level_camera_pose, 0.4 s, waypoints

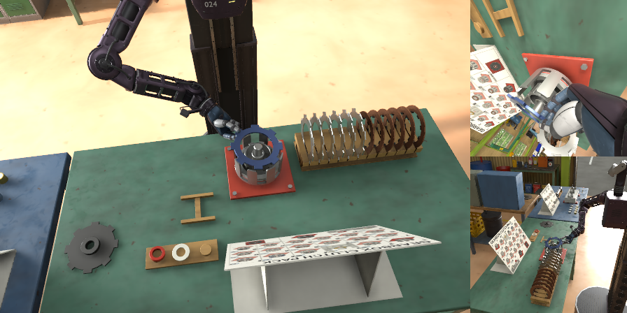R -39 781 641, 75 -29 -60, 23 96 -18, 1, tips 12 31 104, 19 44 104, 6 46 104, -9 36 47, -18 35 43. Base. Camera 912, -5 81 58, 100 6 0
R490695410575471440523596482001t500500500i500500500m500500500r500500500l500500500 B500500500

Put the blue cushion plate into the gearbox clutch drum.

R490698410577466445528594482000t503524488i499492497m499491496
